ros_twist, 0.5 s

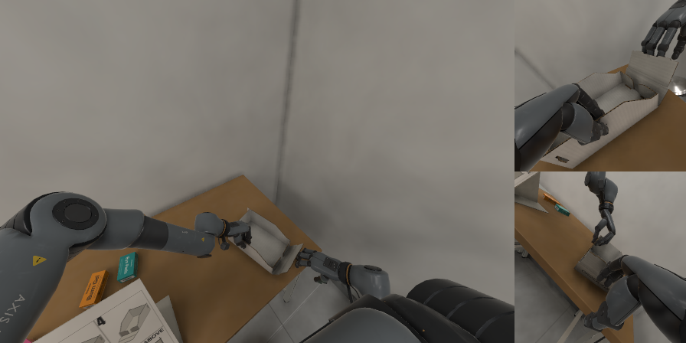R 283 -311 64, 27 15 -95, 84 45 31, 63, tips 17 7 124, 27 86 125, 6 87 124, -16 87 121. L 470 -134 77, -23 -10 -97, -36 93 -1, 0, tips 17 -38 123, 24 -52 125, 6 -50 123, -13 -48 121. Base. Camera 125 -34 759, 70 -31 -64, -41 -91 0

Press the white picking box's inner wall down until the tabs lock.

right_twist: {linear: {x: 0.071, y: 0.039, z: 0.048}, angular: {x: 0.00, y: 0.00, z: 0.00}}
right_gripper: {position: 0.063}
right_thumb: {thumb_x: 0.000, thumb_y: 0.000, thumb_z: 0.000}
right_index: {index_x: 0.000, index_y: 0.000, index_z: 0.000}
right_middle: {middle_x: 0.000, middle_y: 0.000, middle_z: -0.002}
right_ring: {ring_x: 0.000, ring_y: 0.000, ring_z: 0.000}
left_twist: {linear: {x: 0.000, y: 0.000, z: 0.000}, angular: {x: 0.00, y: 0.00, z: 0.00}}
left_gripper: {position: 0.000}
left_thumb: {thumb_x: 0.000, thumb_y: 0.000, thumb_z: 0.000}
left_index: {index_x: 0.000, index_y: 0.000, index_z: 0.000}
left_middle: {middle_x: 0.000, middle_y: 0.000, middle_z: 0.000}
left_ring: {ring_x: 0.000, ring_y: 0.000, ring_z: 0.000}
cmd_vel: {linear: {x: 0.000, y: 0.000}, angular: {z: 0.000}}
